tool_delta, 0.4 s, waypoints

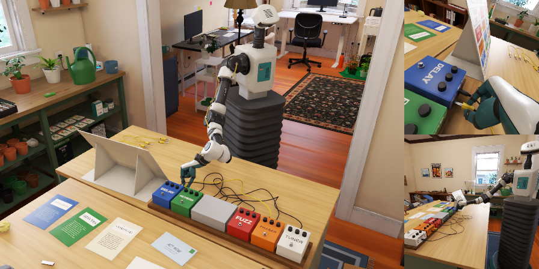R -76 1001 1337, -15 94 -31, -85 3 52, 2, tips 15 34 124, 16 58 126, 7 45 64, -10 43 57, -22 42 52. Base. Camera 1051, 0 48 88, 100 0 0

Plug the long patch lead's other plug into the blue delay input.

R505500502500500500498t501515495i503485494m500500500l501500499 B500500500
